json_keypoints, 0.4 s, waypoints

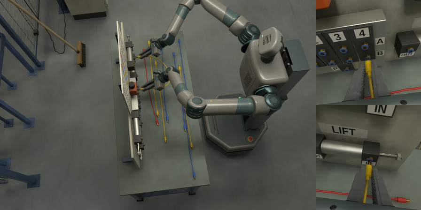R 768 -326 984, 75 -1 -66, -1 -100 0, 14. L 777 -71 979, 76 0 -66, 0 -100 0, 14. Base. Camera 712 777 2715, -1 -38 -93, -99 12 -4
{"right": {"points": [677.7, -325.3, 1062.9, 768.1, -308.8, 983.9, 767.9, -343.2, 983.9]}, "left": {"points": [686.3, -70.8, 1058.1, 776.9, -87.8, 979.4, 777.0, -53.4, 979.5]}, "base": [0.0, 0.0, 0.000]}

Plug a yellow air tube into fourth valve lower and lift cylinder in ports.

{"right": {"points": [680.4, -324.2, 1061.7, 770.4, -315.1, 982.1, 770.2, -335.1, 982.1]}, "left": {"points": [689.8, -70.8, 1056.5, 780.6, -81.1, 978.1, 780.7, -61.1, 978.1]}, "base": [0.8, 0.0, 0.001]}
